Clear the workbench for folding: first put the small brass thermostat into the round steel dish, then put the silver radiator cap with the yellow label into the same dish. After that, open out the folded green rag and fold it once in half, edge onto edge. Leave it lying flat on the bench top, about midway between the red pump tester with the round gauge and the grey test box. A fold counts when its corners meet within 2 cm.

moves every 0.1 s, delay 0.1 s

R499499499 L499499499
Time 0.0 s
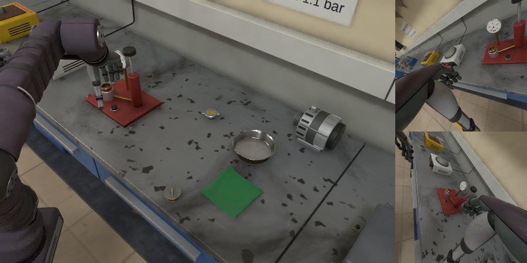C543 R434638441501600499495501600114t515476637i521609641m504609641r487610636l472611618e421590325 L353655467500600499504499400114t515524637i521391641m504391641r487390636l472389618e280581388

hold
Ri501500500r500488501l500497502
Ri502500500m501500500r501451491l498472508
Ri502500500m502500500r502429464l501433494
Rm502500500r504441438l505425459
Ri501500500r502472451l507455439
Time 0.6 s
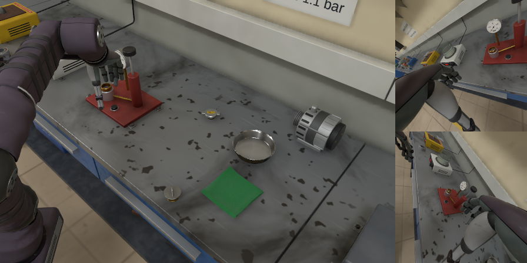C543 R434638441500600499495501600114t515475637i523609641m505609641r489546613l471558621e421590325 L353655467500600499504499400114t515524637i521391641m504391641r487390636l472389618e280581388

Rr502494477l504488456
Rr501499492l502503481
Rt500501500i500499500m500499500r500501494l501502494
R503504496500501500500t500503501m500498500
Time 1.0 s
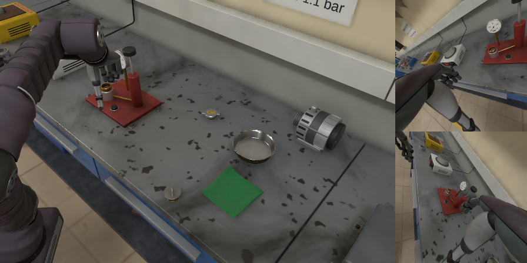C543 R434638441500600499495501600114t515475637i524609641m506609641r492531574l478531565e421590325 L353655467500600499504499400114t515524637i521391641m504391641r487390636l472389618e280581388

R509512492501502500500t500510504i500494501m500494501r500500496l500500497
R518524486501503500500t500507502i500498500m500498500r500500499l500499500
R525534480502505500500t500512504i500495501m500495500r500501498l500500498
R530542475502506499500t500499499i500497499m500496499r500500501l500500501
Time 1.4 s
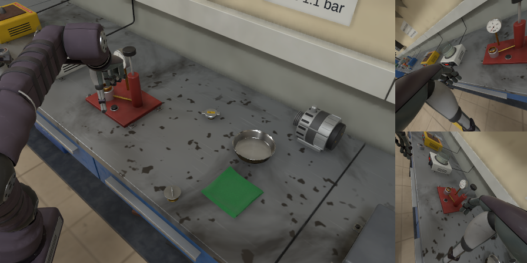C543 R437643438500600500497500600106t515484640i524605641m506605641r491532569l478531562e420591322 L353655467500600499504499400114t515524637i521391641m504391641r487390636l472389618e280581388

R533545473502507499500t500499499r500500501
R534545471502507499500t500499498i500497499m500495500
R536544471502507500500t500502500i500499500m500498500
R537544470502507500500t500514503i500492501m500492500r500500498l500500498
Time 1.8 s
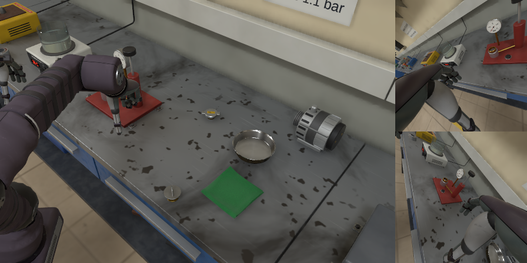C543 R448658430501600502505498600099t515486640i524601640m506599640r491532570l478532562e417594316 L354655467500600499504499400114t515524637i521391641m504391641r487390636l472389618e280581388

R538545470502507499500t500505500i500494500m500495500r500500501l500500501
R538547469501507499500m500495500r500500501l500500501
R538547470501507499500t500498498i500496499m500495500r500500501l500500501
R536546471502507499500t499502499i500495500m500495500
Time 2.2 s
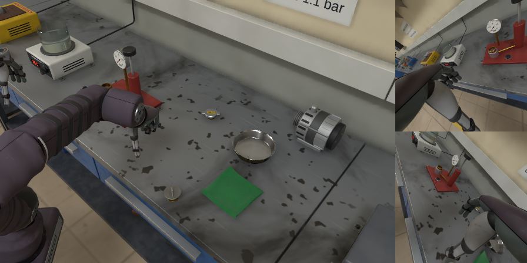C543 R461673420501600504513496599086t516492640i524594640m506593640r491532570l478532563e417595314 L354655467500600499504499400114t515524637i521391641m504391641r487390636l472389618e280581388

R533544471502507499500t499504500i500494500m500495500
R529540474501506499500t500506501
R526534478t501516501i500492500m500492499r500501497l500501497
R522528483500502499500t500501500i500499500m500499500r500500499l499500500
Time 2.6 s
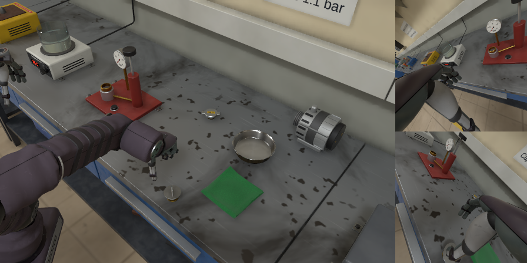C543 R472688411501600506520494598075t515497640i523588640m506588640r491532570l478532563e420596315 L354655467500600499504499400114t515524637i521391641m504391641r487390636l472389618e280581388

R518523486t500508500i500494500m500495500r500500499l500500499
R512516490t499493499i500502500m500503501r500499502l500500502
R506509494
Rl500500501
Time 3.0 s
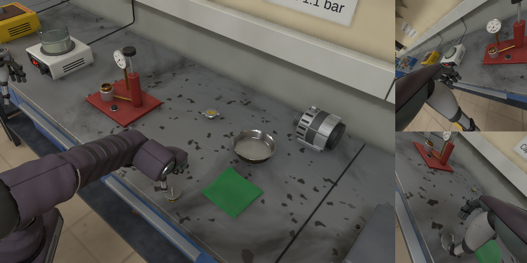C543 R478696407502600506521494598068t515502640i523584640m506585641r491532569l478532562e424598315 L354655467500600499504499400114t515524637i521391641m504391641r487390636l472389618e280581388

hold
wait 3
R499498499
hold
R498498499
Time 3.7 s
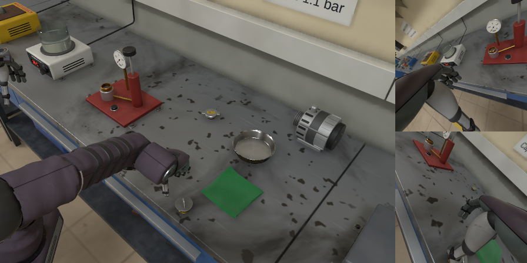C543 R479696406502600506521494598073t515498640i524586640m506587641r491532570l478532563e424598315 L354655467500600499504499400114t515524637i521391641m504391641r487390636l472389618e280581388

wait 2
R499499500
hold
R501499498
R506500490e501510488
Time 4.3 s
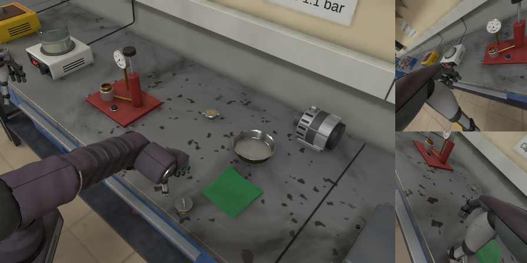C543 R478696406502600506521494598073t515498640i524586640m506587641r491532570l478532563e424598314 L354655467500600499504499400114t515524637i521391641m504391641r487390636l472389618e280581388

R513500481e502516481
R519500473
R521500469
R519500471
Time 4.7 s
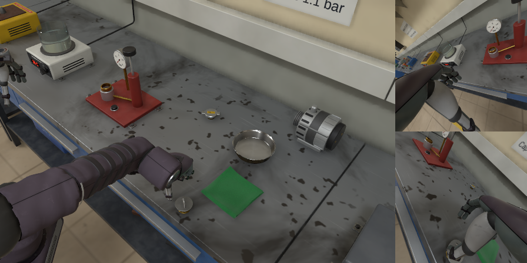C543 R483696400502600506521494598073t515498640i524586640m506587641r491532570l478532563e424604308 L354655467500600499504499400114t515524637i521391641m504391641r487390636l472389618e280581388

R515499476
R509499485
R504499493
hold
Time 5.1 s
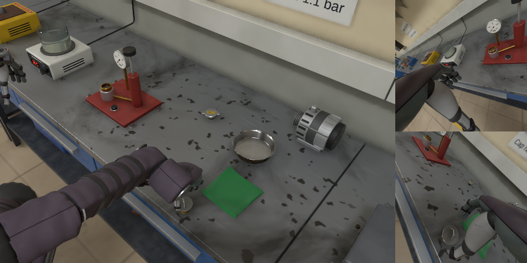C543 R488696393502600506521494598073t515498640i524586640m506587641r491532570l478532563e424607303 L354655467500600499504499400114t515524637i521391641m504391641r487390636l472389618e280581388

hold
hold
R499508502
R499518504
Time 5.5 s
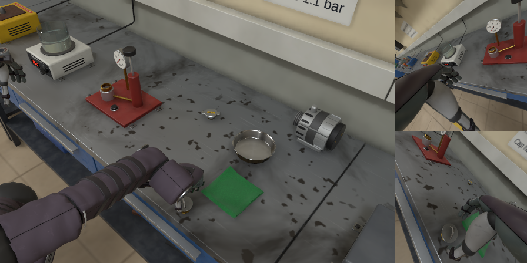C543 R488697393502600506521494598073t515498640i523586640m506587641r491532570l478532563e424607304 L354655467500600499504499400114t515524637i521391641m504391641r487390636l472389618e280581388

R499527504
R500529503
R500526501
R500521500
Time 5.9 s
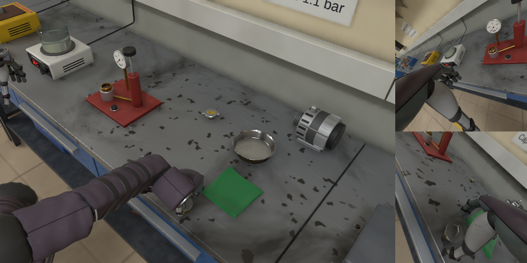C543 R489706394502600506521494598073t515498640i523586640m506587641r491532570l478532563e429608307 L354655467500600499504499400114t515524637i521391641m504391641r487390636l472389618e280581388

hold
R499506499
hold
Rt500505500i500495500m500495500
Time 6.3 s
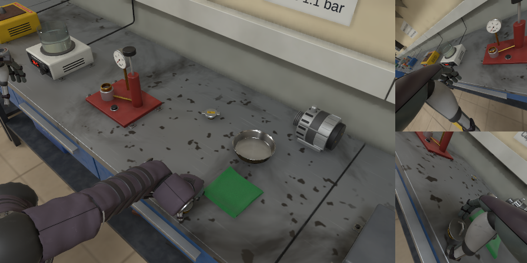C543 R489709394502600506521494598073t515498640i524586640m506587641r491532570l478532563e431608307 L354655467500600499504499400114t515524637i521391641m504391641r487390636l472389618e280581388

hold
R499499500i500495500m500495500
Rt500503500i500495500m500495500
Rt500503500i500495500m500495500
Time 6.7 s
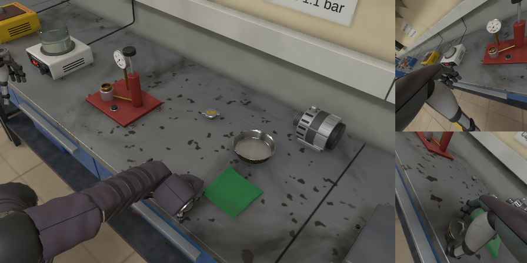C543 R489709394502600506521494598062t515503640i523580640m506580641r491532570l478532563e431608307 L354655467500600499504499400114t515524637i521391641m504391641r487390636l472389618e280581388

Ri500495500m500495500
Rt500503500i500495500m500495500
Rt500503500i500495500m500495500
Rt500503500i500495500m500495500
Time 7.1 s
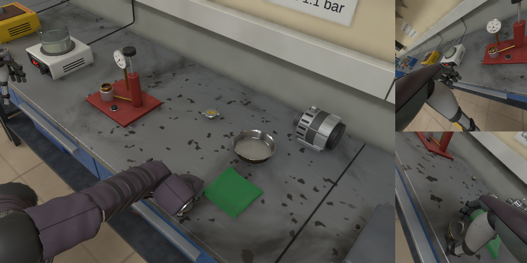C543 R489709394502600506521494598051t515507640i523573640m506574641r491532570l478532563e431608308 L354655467500600499504499400114t515524637i521391641m504391641r487390636l472389618e280581388

Rt500503500i500495500m500495500
Rt500504500i500495500m500495500
Ri500495500m501495500
Rt500504500i500495500m501495500
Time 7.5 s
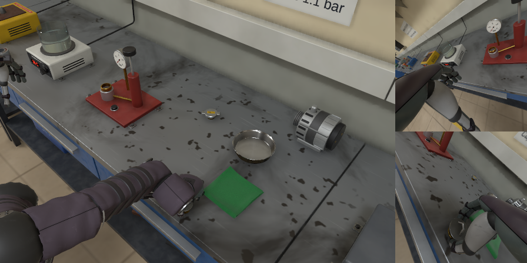C543 R489709394502600506521494598042t515511640i524568641m506567641r491532570l478532563e431608308 L354655467500600499504499400114t515524637i521391641m504391641r487390636l472389618e280581388

Rt500499500i500501500m500494500
Rm500494500
Rm500494500
Rm500494499
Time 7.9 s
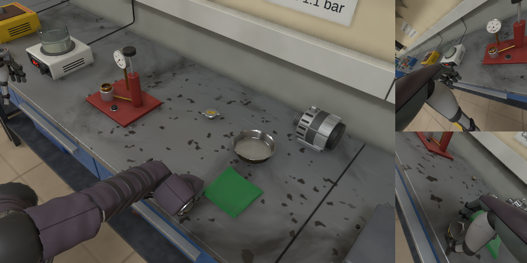C543 R489709394502600506521494598040t515509640i524568641m507561641r491532570l478532563e431608308 L354655467500600499504499400114t515524637i521391641m504391641r487390636l472389618e280581388

Rm500494499
Rm500494500
Rm500495500
Rm500494500
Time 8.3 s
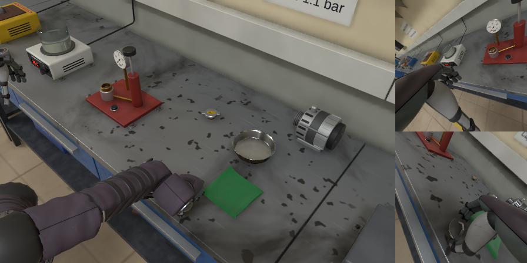C543 R489709394502600506521494598037t515509640i524568641m507555641r491532570l478532563e431608308 L354655467500600499504499400114t515524637i521391641m504391641r487390636l472389618e280581388

Rm500494499
Rm500493499
Rt500502500m500496499
Rt500506499i500498499m499498498r500501499l500500499
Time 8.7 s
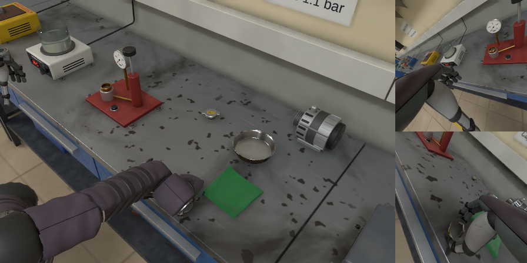C543 R489709394502600506521494598036t515508640i524568641m507550641r491532570l478532563e431608308 L354655467500600499504499400114t515524637i521391641m504391641r487390636l472389618e280581388

Rt500510499i500496499m499497498r500500496l500500497
Rr500500496
Ri500497500m500494498r500500496l500500497
Ri500498500r500501496l500501497
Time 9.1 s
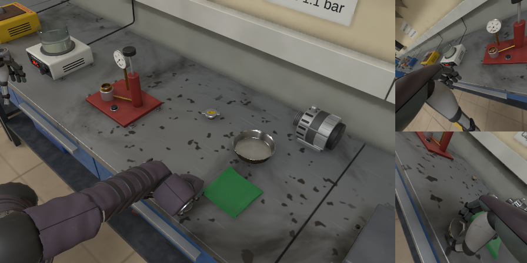C543 R489709394502600506521494598030t516512639i524564640m506551641r491532566l478532560e431608308 L354655467500600499504499400114t515524637i521391641m504391641r487390636l472389618e280581388

Rl500501497
Rt499507500m500495499r500501497l500501497
R499497500r500501497l500501497
R500487501
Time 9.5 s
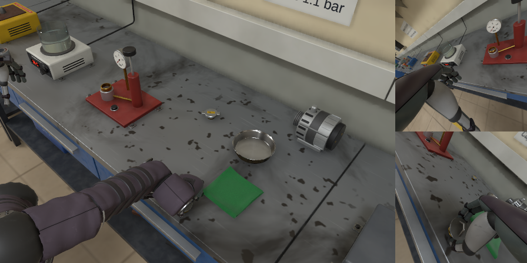C543 R489709394502600506521494598030t515512640i524563640m507550641r491534562l478533555e431608308 L354655467500600499504499400114t515524637i521391641m504391641r487390636l472389618e280581388

R501475502r500501497l500501498
R503460503
R507450506500501500500r500502498l499501498
R514449515500505500500
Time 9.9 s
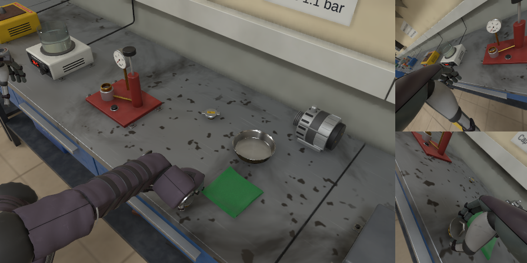C543 R490699395503600506521494597030t515512640i524563640m507550641r491535559l477534553e427606306 L354655467500600499504499400114t515524637i521391641m504391641r487390636l472389618e280581388

R521455525500509500500
R529469537500514500500
R534482546501518500500
R538493550500521500500
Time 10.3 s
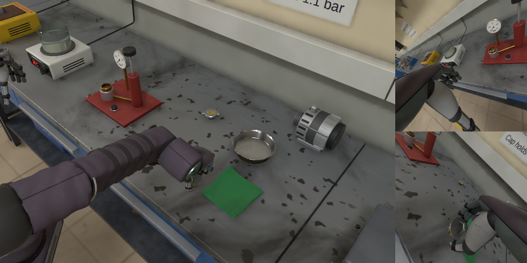C543 R499687405503600505534494594030t515512640i524563640m507550641r491536558l477535552e429598319 L354655467500600499504499400114t515524637i521391641m504391641r487390636l472389618e280581388

R540498551500521500500
R538499547500520499500
R534498541501518499500
R530496535501516498500e505491561
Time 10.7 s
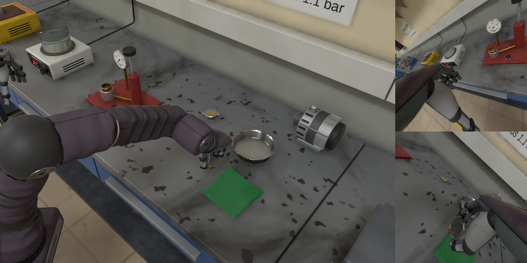C543 R511687421503600504555495584030t515512640i524563640m507550641r491536558l477535552e434589345 L354655467500600499504499400114t515524637i521391641m504391641r487390636l472389618e280581388

R527495530501514498500e506496548
R524495526500512498500e507500537
R523495524500511498500e509503529
R522496524500511499500e511507523
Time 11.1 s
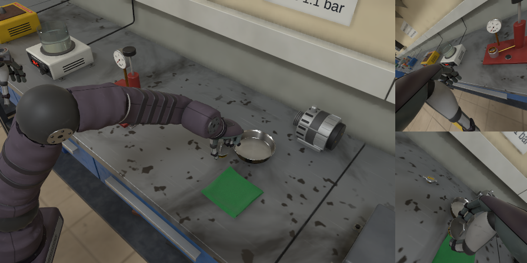C543 R520686431504600504566494575030t515512640i524563640m507550641r491536558l477535552e437589359 L354655467500600499504499400114t515524637i521391641m504391641r487390636l472389618e280581388

R524498526500512499500e516511519
R526499530500514499500e522516516
R528501534500515499500e530523512
R530502538500517499500e537531511
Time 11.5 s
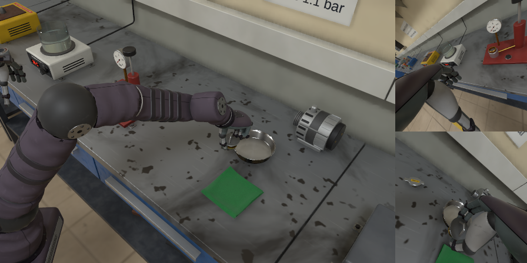C543 R529686441505600503577495564030t515512640i524563640m507550641r491536558l477535552e444594364 L354655467500600499504499400114t515524637i521391641m504391641r487390636l472389618e280581388

R532503539501517499500e542540511
R532506537501513499500e541543513
R529509533
R524511527
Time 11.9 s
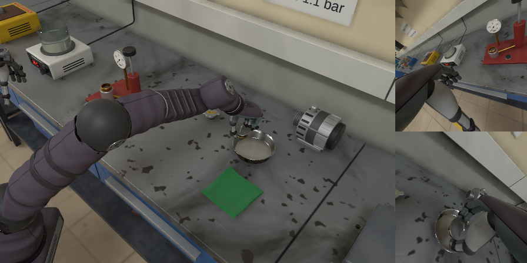C543 R539687453505600503585494552030t515512640i524563640m507550641r491536558l477535552e457607367 L354655467500600499504499400114t515524637i521391641m504391641r487390636l472389618e280581388

R518511520
R510507511
R504503505500500499500
hold
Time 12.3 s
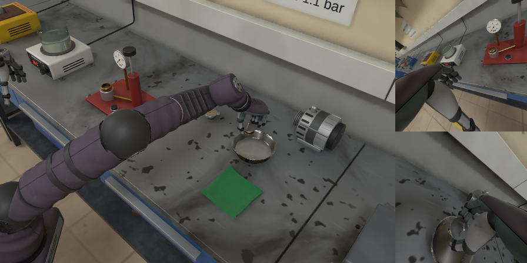C543 R544690459505600503586494551030t515512640i524563640m507550641r491536558l477535552e462614371 L354655467500600499504499400114t515524637i521391641m504391641r487390636l472389618e280581388

hold
hold
R500507500e506508498
R500516501e510515497
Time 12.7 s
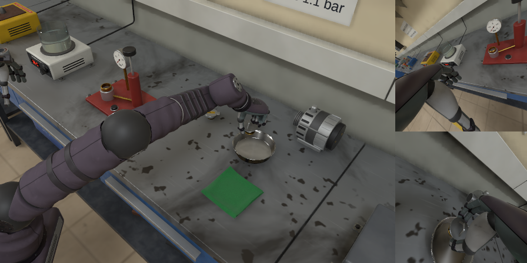C543 R544691459506600503586493551030t515512640i524563640m507550641r491536558l477535552e462614371 L354655467500600499504499400114t515524637i521391641m504391641r487390636l472389618e280581388

R501523500e512518497
R501526499
R499525499
R498523499e509515498
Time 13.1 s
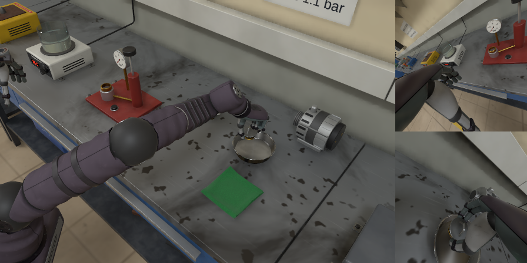C543 R545699459506600503586494551030t515512640i524563640m507550641r491536558l477535552e466620370 L354655467500600499504499400114t515524637i521391641m504391641r487390636l472389618e280581388

R498519499e509516496
R499515499e509516495
hold
R499503499t499506499m500497499
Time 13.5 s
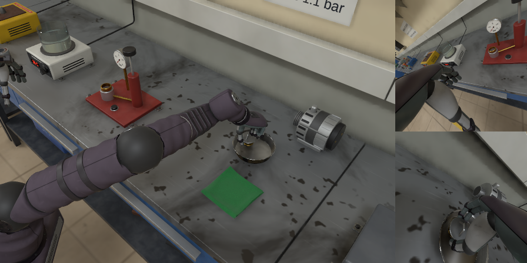C543 R545705459506600503586494551030t515512640i524563640m507550641r491536558l477535552e468624369 L354655467500600499504499400114t515524637i521391641m504391641r487390636l472389618e280581388

R499500499t500502500m500499500
Rt500499500i500501500m500501500
Rt500497500i500504500m500503500
Rt500495500i500506500m500505500
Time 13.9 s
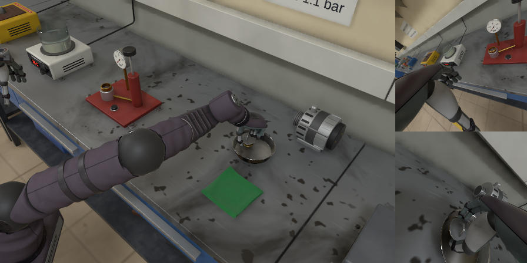C543 R545706459506600503586493551033t515510640i524565640m507552641r491536558l477535552e468625369 L354655467500600499504499400114t515524637i521391641m504391641r487390636l472389618e280581388

Rt500485499i500516500m500526499r500498505l501498504
Ri500515501m499537498r500498506l501498505
Rt500495500m499528498r500498507l501498506
Rt500504500m500509499r500499506l500499506
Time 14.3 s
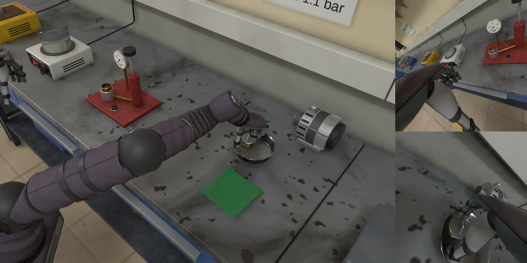C543 R545706459506600503586493551072t515496639i524581641m506586639r491534564l478533557e469624369 L354655467500600499504499400114t515524637i521391641m504391641r487390636l472389618e280581388

Ri500501500m500498501r500498505l500499505
Rm500496501r500499504
Rm500497501
hold
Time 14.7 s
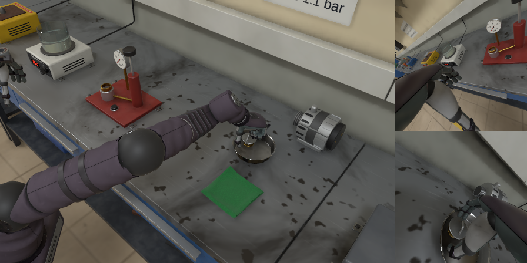C543 R545706459506600503586493551066t515501639i524582641m506582641r491532570l478532562e468624369 L354655467500600499504499400114t515524637i521391641m504391641r487390636l472389618e280581388

hold
hold
hold
R499498498
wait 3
R499490499
R499480499
R499467500
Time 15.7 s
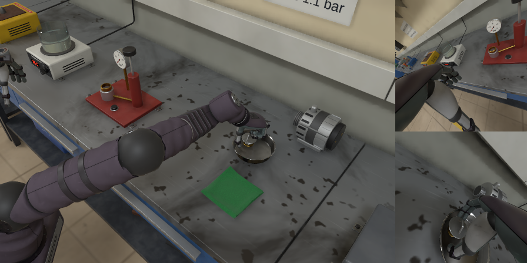C543 R545704459506600503586493551066t515501639i524582641m506582641r491532570l478532562e468623368 L354655467500600499504499400114t515524637i521391641m504391641r487390636l472389618e280581388

R497462501500499500500i500501500m500501500
R488468511500493500500
R478479522500486500500t500499500i500501500
R472488532500481500500i500501500
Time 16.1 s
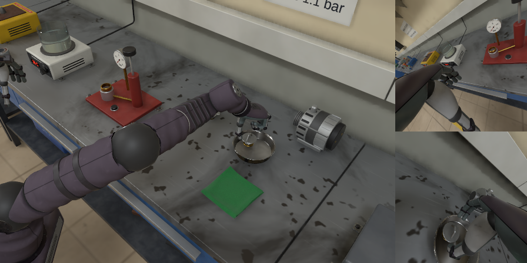C543 R543694461506600503584493554067t515501639i524583641m506583641r491532570l478532562e466620368 L353655467500600499504499400114t515524637i521391641m504391641r487390636l472389618e280581388

R469492537500478500500i500501500m500501500
R468494539500477500500t500499500
R467495540500477500500t500499500i500501500m500501500
R466495541500477500500m500501500
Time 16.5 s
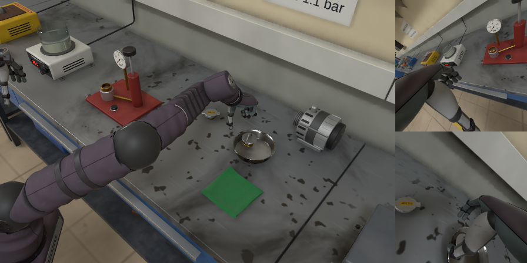C543 R533692473505600504568494573068t515500639i524584641m506584640r491532570l478532562e467623371 L354655467500600499504499400114t515524637i521391641m504391641r487390636l472389618e280581388

R465495541500477500500t500499500i500502500m500501500
R467494540500477500500t500499500i500501500m500501500
R468495539500478500500
R471500536501482500500t500499500
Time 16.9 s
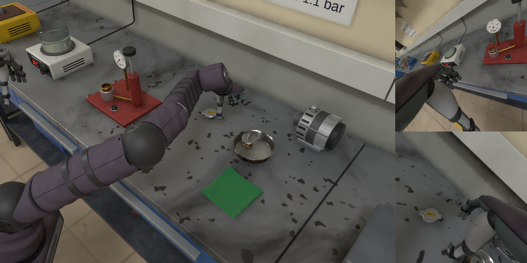C543 R523690487504600505547494588071t515499639i524585641m506585640r491532570l478532562e469629378 L354655467500600499504499400114t515524637i521391641m504391641r487390636l472389618e280581388

R473507533501487500500
R478513526
R483514519
R490510511500499500500
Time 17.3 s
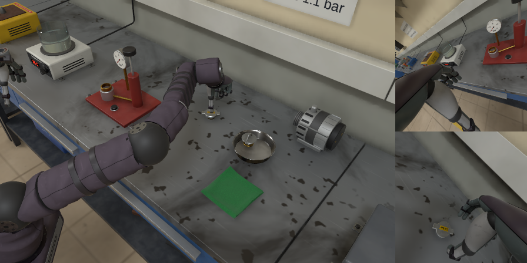C543 R515693498503600506534494594071t515499639i524585641m506585640r491532570l478532562e470634384 L354655467500600499504499400114t515524637i521391641m504391641r487390636l472389618e280581388

hold
hold
hold
hold
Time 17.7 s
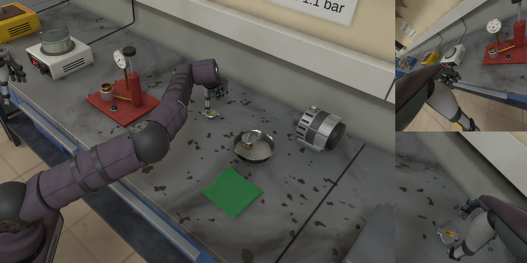C543 R513695500503600506533494594071t515499639i524585641m506585640r491532570l478532562e470635385 L354655467500600499504499400114t515524637i521391641m504391641r487390636l472389618e280581388

R500509500
R500519501500499500500
R500527502
R500529502
R500525501
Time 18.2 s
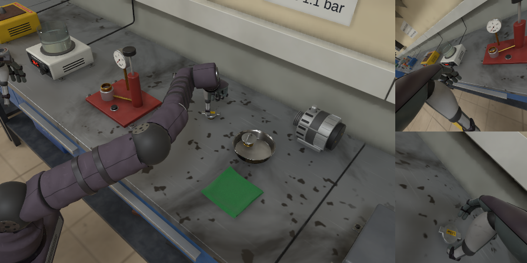C543 R513702501502600505532494594071t515499639i524585641m506585640r491532570l478532562e471638387 L354655467500600499504499400114t515524637i521391641m504391641r487390636l472389618e280581388

R500519499
R499512499
hold
hold
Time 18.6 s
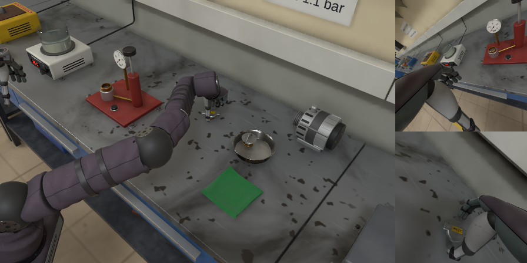C543 R514708501503600505532494594071t515499639i524585641m506585640r491532570l478532562e471641387 L354655467500600499504499400114t515524637i521391641m504391641r487390636l472389618e280581388

Rt500505500i500495500m500495500
hold
Ri500495500m500495500
Rt500503500i500495500m500495500
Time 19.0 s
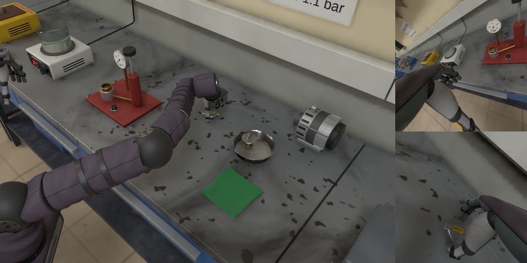C543 R514709501503600505532494594063t515503639i524581641m506581640r491532570l478532562e471641387 L354655467500600499504499400114t515524637i521391641m504391641r487390636l472389618e280581388

Ri500495500m500495500
Rt500503500i500495500m500495500
Rt500503500i500495500m500495500
Rt500504500i500495500m500495500
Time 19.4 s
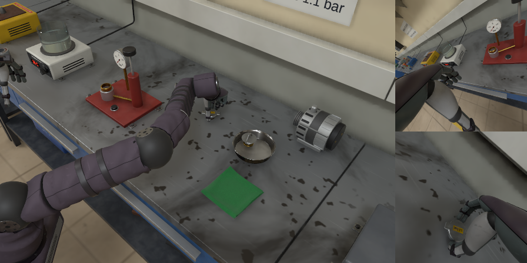C543 R514709501503600505532494594054t515506639i524575641m506575640r491532570l478532562e471641387 L354655467500600499504499400114t515524637i521391641m504391641r487390636l472389618e280581388

Rt500504500i500495500m500495500
Rt500501500i500495500m500495500
Rt500499500i500500499m500499500
Rt500504500i500498499m500499499
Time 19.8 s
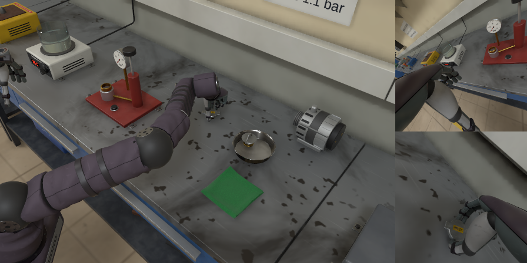C543 R514709501503600505532494594048t515507640i524571640m506570641r491532570l478532562e471641387 L354655467500600499504499400114t515524637i521391641m504391641r487390636l472389618e280581388

Rt500509499i499497499m500498499r500500497l500501498
Rt500512499i499495499m500496498r500500496l500500497
Rl500500497
Rt500510499i499493499m500494498r500501496l500501497
Rl500501497
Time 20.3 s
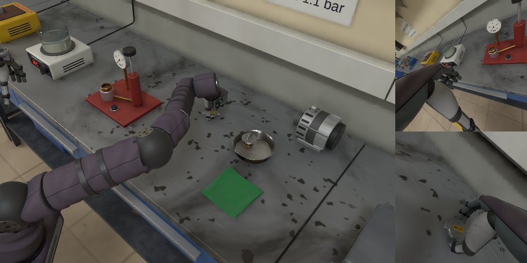C543 R514709501503600505532494594046t515510640i524571640m506570640r491532566l478532559e471641387 L354655467500600499504499400114t515524637i521391641m504391641r487390636l472389618e280581388

R500493498m500494499r500501497l500501497
R501483496r500501497l500501497
R503469494
R505454492t501511499r500501497l500501497
